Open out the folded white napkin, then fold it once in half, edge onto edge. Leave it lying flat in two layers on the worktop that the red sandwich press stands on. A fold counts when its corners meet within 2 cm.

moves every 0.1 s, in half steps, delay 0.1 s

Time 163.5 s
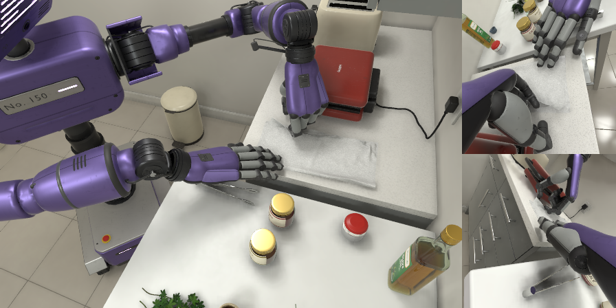C551 R482724393520598496589483543052t597682631i547751669m508768678r469754670l430715649e322660351 L538708452495596527483473595022t529452696i529383698m511424630r483430615l463432604e508671574

hold
L498482504
L501466504
L500460500
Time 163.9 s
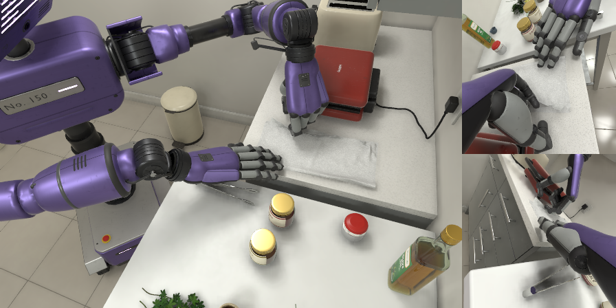C551 R482725393520598496589483543052t597682631i547751669m508768678r469754670l430715649e322660351 L538706452495596527483473595022t529452696i529383698m511424630r483430615l463432604e508671573

L499464491
L497480473
L495492457
L494502451
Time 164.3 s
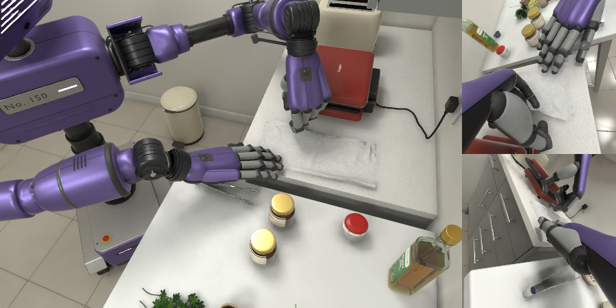C551 R482724393520598496589483543052t597682631i547751669m508768678r469754670l430715649e322660351 L538700449495596527483473595022t529452696i529383698m511424630r483430615l463432604e509668570

L493502454
L494502473
L497498492
hold
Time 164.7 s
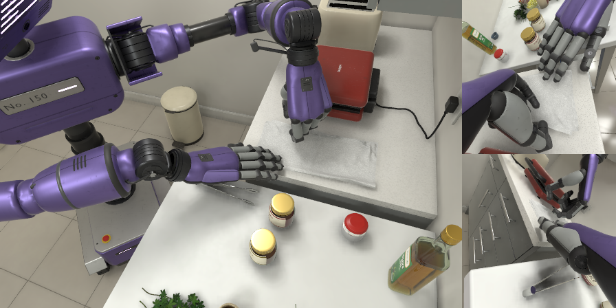C551 R482724393520598497589483543052t597682631i547751669m508768678r469754670l430715649e322660351 L537701440495596528483471594022t529452696i529383698m511424630r483430615l463432604e513663563

hold
hold
hold
L481500508488510501500
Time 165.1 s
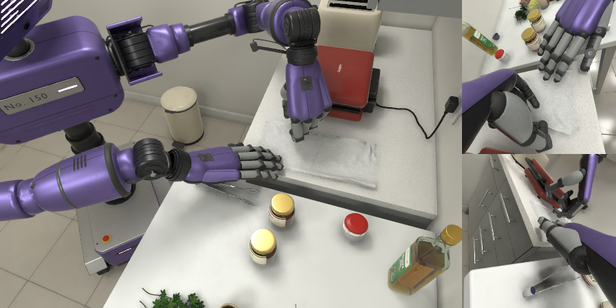C551 R482724393520598496589483543052t597682631i547751669m508768678r469754670l430715649e322660351 L537701441495596527483472595022t529452696i529383698m511424630r483430615l463432604e512664564

L465500512476520500500
L456502517469524501500
Rm500500501 L456502517471524503500e474546544
L460506515471522503500e473546542
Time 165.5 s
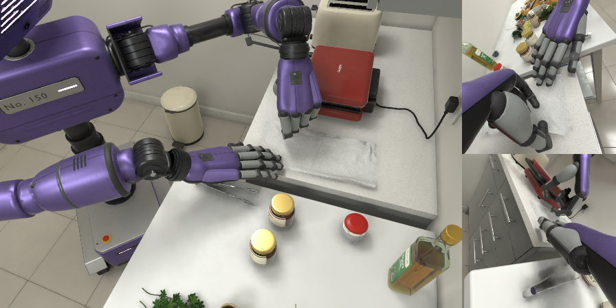C551 R482724394520598496589483543052t597682631i547751669m508768678r469754670l430715649e322660351 L530701442499599512497488599022t529452696i529383698m511424630r483430615l463432604e508670573

L460504515470522506500e472542538
L458504516471522507500
L461504514472522505500
L464512515476520504500
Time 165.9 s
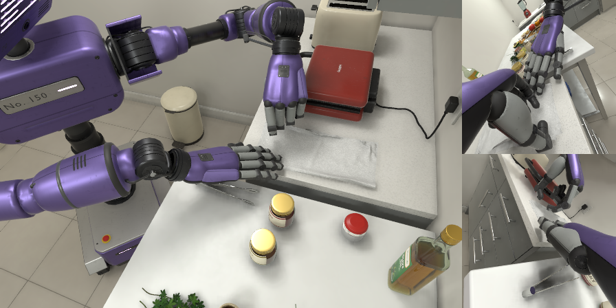C551 R482724393520598496589483543052t597682631i547751669m508768679r469754670l430715649e322660351 L522703443499600491515509598022t529452696i529383698m511424630r483430615l463432604e499683585

L470516513480516506500
L478518510
L486522507
L489524505501502504500
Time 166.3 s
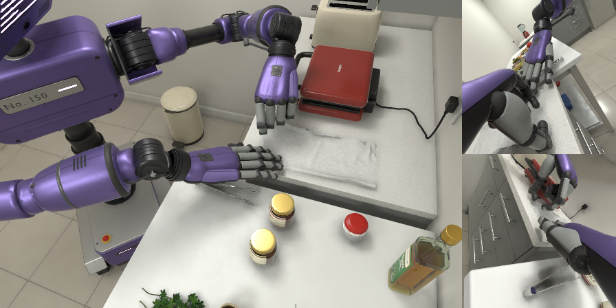C551 R482724393520598496589483543052t597682631i547751669m508769678r469754670l430715649e322660351 L516707444496598480524521595022t529452696i529383698m511424630r483430615l463432604e492692593

L490522507
L493512504
L497502502
L499500503t500501501
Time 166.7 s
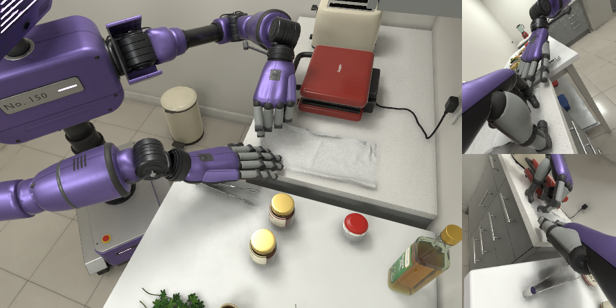C551 R482724394520598497589483543052t597682631i547751669m508769678r469754670l430715649e322660351 L514710445495598480524521595022t529452695i529383698m511424630r483430615l463432604e490692594

L502500506
L504500509
L506500513t500502501
L507500514
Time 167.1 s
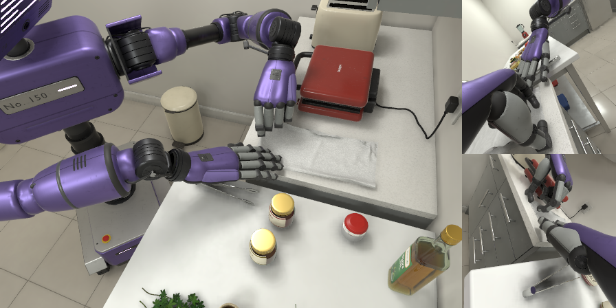C551 R482724393520598497589483543052t597682631i547751669m508769678r469754670l430715649e322660351 L515710446495598480524521595021t529451695i529383698m511424630r483430615l463432604e490692594

L507500514e510496491
L505500511t499503501e513498487
L504500509e512494489
hold
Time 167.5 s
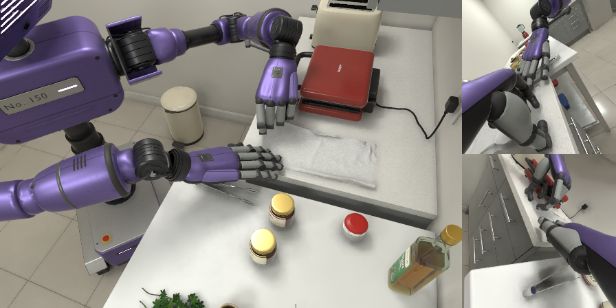C551 R482724393520598497589483543052t597682631i547751669m508769678r469754670l430715649e322660351 L517710448495598479524521595021t529451695i529383698m511424630r483430615l463432604e489694595

hold
Lt500503501
hold
L499498503
L501482502
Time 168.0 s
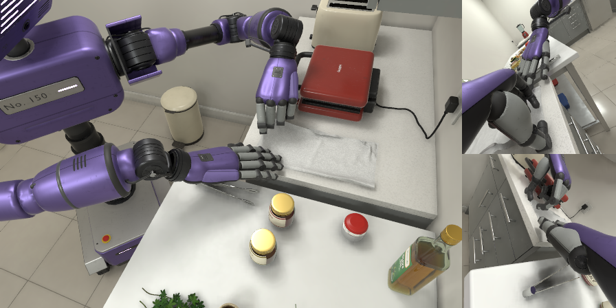C551 R482724393520598497589483543052t597682631i547751669m508769678r469754670l430715649e322660351 L517710448495598480524521595022t529452695i529383698m511424630r483430615l463432604e489694595

L502466496500498500500t500503501
L510456479506486498500t500500501
L520458462511474498500t500498500
L527460450512470497500
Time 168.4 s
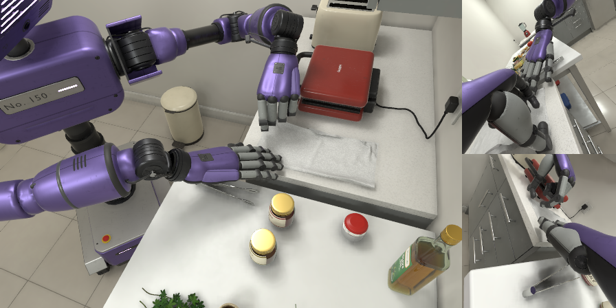C551 R482724393520598496589483543052t597682631i547751669m508769678r469754670l430715649e322660351 L518704446495598481520519596025t529455696i529383698m511424630r483430615l463432604e492691593

L525464452512470497500e557438435
L515474468507480496500t500499499e539458454
Le519478478
hold
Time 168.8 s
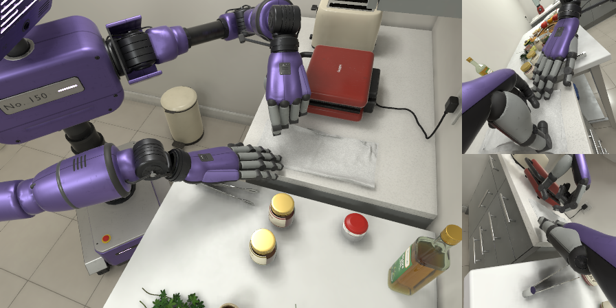C551 R482724393520598497589483543052t597682631i547751669m508769678r469754670l430715649e322660351 L524697437498600490500510600023t529452696i529383698m511424630r483430615l463432604e500681584

hold
hold
hold
L499500510506488494500t501494500i501505500
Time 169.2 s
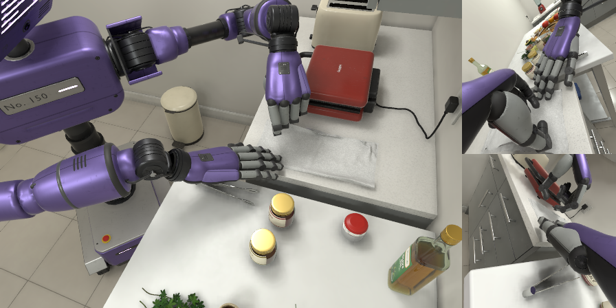C551 R482724393520598496589483543052t597682631i547751669m508769678r469754670l430715649e322660351 L524697437500599489500511599022t529452696i529383698m511424630r483430615l463432604e500681585

L500502514508476487500
L498502516509472484500i500505500
L500502514510472483500t500497500i500505500
L502504513510472483500
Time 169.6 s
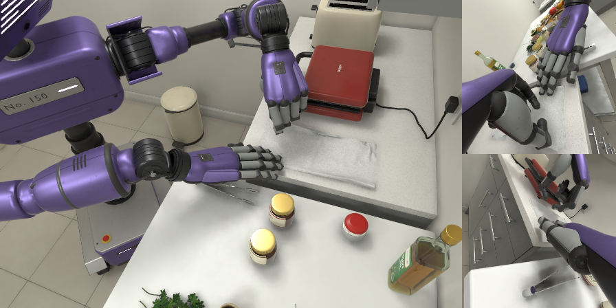C551 R482724393520598497589483543052t597682631i547751669m508769678r469754670l430715649e322660351 L524698440508599494486507599015t530447696i530388698m511424630r483430615l463432604e499681586

L500502514510472483500t500502500i500501500
L500502514513472484500t500498499i501504498m500500498r500500498l500500499
L500502514513472484500t500499500i500501500m500500501r499500500l501500500
L501504512513474484500t500497499i501504499m500500499r500500499l500500499
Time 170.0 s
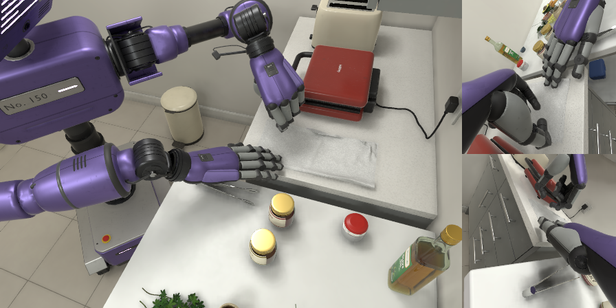C551 R482724393520598497589483543052t597682631i547751669m508769678r469754670l430715649e322660351 L526699444520598504464503593013t530446695i530390698m511424629r483430615l463432604e500678585

L502504513512474485500t500501501i500499501m500499501r500500501l500500501
L502504513512472485500t500500501
L503504512513472484500
L503504512513472484500l501500500
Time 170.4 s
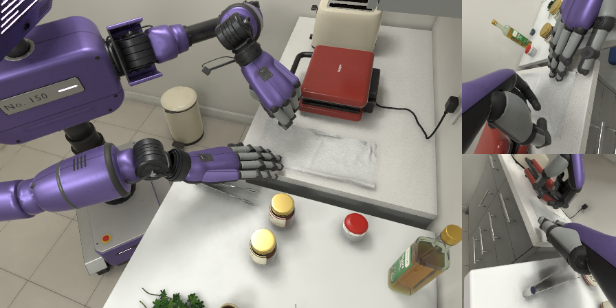C551 R482724393520598497589483543052t597682631i547751669m508769678r469754670l430715649e322660351 L527700447528595516445503583011t530445696i530391698m511424629r483430615l462432604e504673579

L503504512514472486500
L503508512515472487500
L505512514515472487500
L507518517517470489500
